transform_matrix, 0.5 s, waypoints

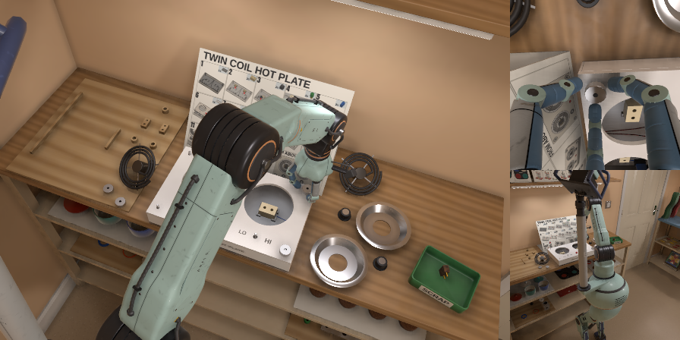R 502 -159 78, 1 0 -100, -84 54 -1, 36, tips 0 -26 147, 23 13 147, -23 13 146. Base. Camera -177 -218 1030, 57 17 -80, 35 -94 5
matrix: -0.537 -0.844 0.007 0.502 -0.844 0.537 0.000 -0.159 -0.004 -0.006 -1.000 0.078; gripper: 0.036; thumb: 0.000 -0.026 0.147; index: 0.023 0.013 0.147; middle: -0.023 0.013 0.146
base: 0.000 0.000 0.000

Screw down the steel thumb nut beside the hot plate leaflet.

matrix: -0.626 -0.779 0.007 0.501 -0.779 0.626 0.000 -0.159 -0.004 -0.006 -1.000 0.077; gripper: 0.008; thumb: 0.000 -0.015 0.146; index: 0.013 0.007 0.146; middle: -0.014 0.008 0.146
